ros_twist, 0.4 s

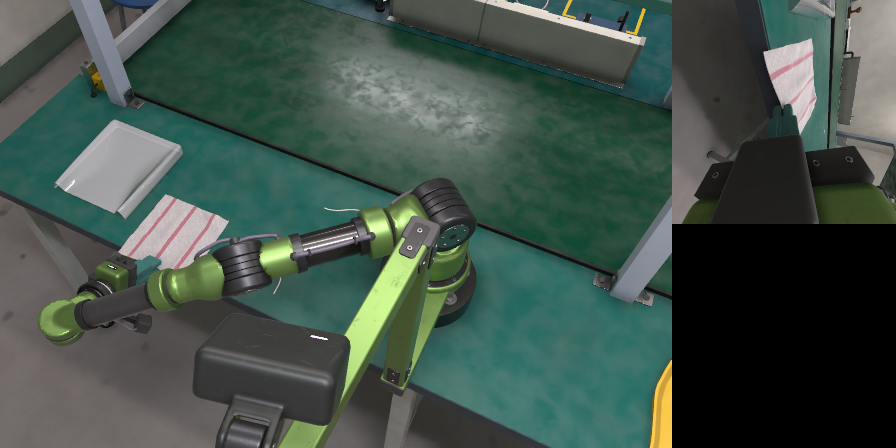R 473 190 757, 3 -87 -48, 1 -48 88, 2. Camera -121 571 1716, 28 -52 -81, -89 -45 -1

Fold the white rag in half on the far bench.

twist: {linear: {x: 0.002, y: -0.007, z: 0.022}, angular: {x: 0.33, y: 0.02, z: 0.00}}
gripper: {position: 0.000}
